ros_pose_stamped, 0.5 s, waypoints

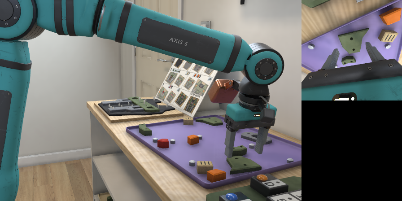R 710 -37 49, -3 17 -99, -99 -15 0, 77. Base. Camera 372 -739 333, 14 97 -21, 99 -14 0
pose: {position: {x: 0.7096, y: -0.0367, z: 0.0491}, orientation: {x: -0.757, y: 0.648, z: 0.066, w: 0.056}}
gripper: {position: 0.0770}
base: {forward: 0.0000, left: 0.0000, turn_left: 0.000}

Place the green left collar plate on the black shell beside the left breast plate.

pose: {position: {x: 0.7095, y: -0.0351, z: 0.0181}, orientation: {x: -0.754, y: 0.651, z: 0.069, w: 0.059}}
base: {forward: 0.0001, left: 0.0002, turn_left: 0.000}
